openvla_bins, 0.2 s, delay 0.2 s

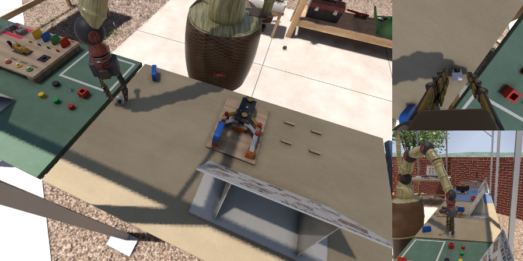R -331 -149 819, -3 55 83, -98 15 -14, 48. Base. Camera 1501, 4 -55 -83

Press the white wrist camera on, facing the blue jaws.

128 128 128 128 128 128 77 128 128 128
